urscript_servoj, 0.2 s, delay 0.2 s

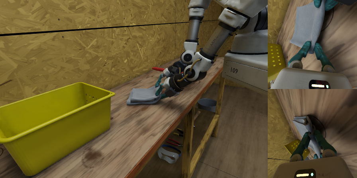R joints 83 48 20 137 -39 -36 -110, 313 -417 42, 68 -17 -71, -69 17 -70, 7. L joints -79 63 -18 94 17 -22 -56, 340 -312 41, 51 -58 -64, -69 17 -71, 7. Torso joints 780. Camera 517 316 331, -9 -93 -37, -99 13 -7
servoj([1.4406, 0.8451, 0.3482, 2.3954, -0.6884, -0.6355, -1.9207]) # right
rq_move(230) # right
servoj([-1.3851, 1.0925, -0.3113, 1.6398, 0.3052, -0.3881, -0.9776]) # left
rq_move(232) # left
set_torso([0.780])

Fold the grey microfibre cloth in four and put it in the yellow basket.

servoj([1.4418, 0.8476, 0.3458, 2.3955, -0.6902, -0.6435, -1.9247]) # right
rq_move(76) # right
servoj([-1.3834, 1.0910, -0.3104, 1.6395, 0.3030, -0.3846, -0.9773]) # left
rq_move(90) # left
